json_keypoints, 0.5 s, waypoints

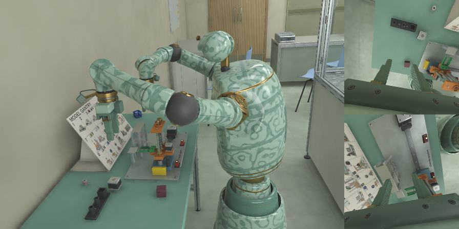R 476 -20 225, 0 1 -100, -99 12 0, 48. L 503 386 297, 1 0 -100, 0 -100 0, 46. Base. Camera 142 1220 704, 17 -91 -37, -99 -15 -8
{"right": {"points": [475.7, -21.9, 344.8, 510.0, -24.3, 224.9, 442.1, -16.2, 224.8]}, "left": {"points": [502.7, 385.5, 417.0, 503.5, 352.9, 296.9, 503.3, 418.8, 297.1]}, "base": [0.0, 0.0, 0.000]}

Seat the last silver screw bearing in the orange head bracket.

{"right": {"points": [541.4, -123.9, 271.5, 574.5, -132.1, 151.5, 508.6, -113.9, 151.5]}, "base": [1.5, 0.0, 0.000]}
